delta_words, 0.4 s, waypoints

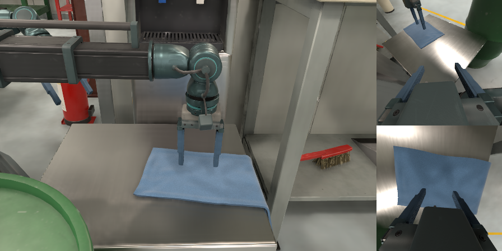R 37 429 552, 0 100 0, 100 0 -5, 70. L -294 344 710, 57 64 -51, -67 0 -74, 80. Camera 909, 2 52 85, 100 -3 0

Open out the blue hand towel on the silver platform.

R left 48 away 7 cw 2 L right 0 tipaway 0
